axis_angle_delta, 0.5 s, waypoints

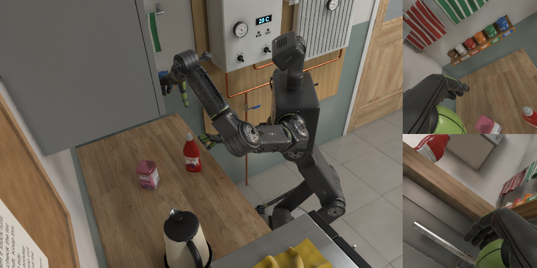R 483 -158 804, 72 59 -37, 28 23 93, 30, tips 15 26 124, 21 70 125, 4 71 125, -12 71 122, -28 73 109. L 470 203 1386, 4 -5 -100, -75 66 -7, 96, tips 15 12 123, 21 -106 124, 4 -106 125, -13 -107 122, -28 -104 102. Base. Camera 192 1170 2002, 16 -76 -62, -99 -13 -9

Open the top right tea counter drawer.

right position: 0.4 0.3 -0.2; rotation: -0.63 0.77 -0.10 0.3; gripper: 3.1; thumb: 0.0 -0.1 0.0; index: 0.0 0.0 0.0; middle: 0.0 -0.1 0.0; ring: 0.0 0.0 0.0; little: 0.0 0.0 0.0
left position: 0.0 0.0 0.0; rotation: 0.88 0.48 0.03 0.1
base: 0.0 0.0 0.0
